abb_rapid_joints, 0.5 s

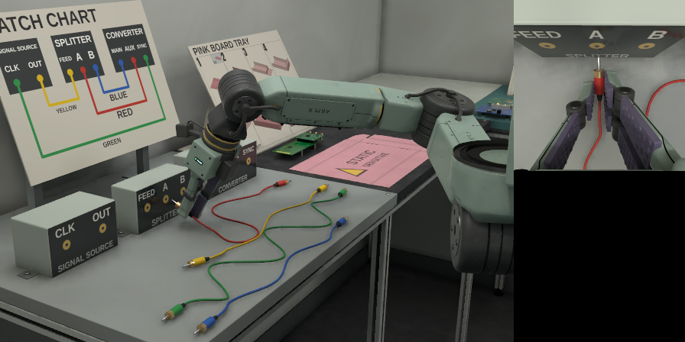R joints 77 99 -78 112 -98 79 48, 757 -179 40, 46 -9 -89, -20 -98 0, 11. Torso joints 570. Camera 233 886 489, 33 -89 -31, -94 -35 0
MoveAbsJ [77.3,98.8,-78.0,111.5,-97.7,78.8,48.4], vmax, fine, tool0;
g_MoveTo 10.6;
Set_torso [570.3];

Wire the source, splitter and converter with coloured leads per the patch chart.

MoveAbsJ [64.2,103.3,-80.0,88.0,-80.3,95.5,38.6], vmax, fine, tool0;
g_MoveTo 0.5;
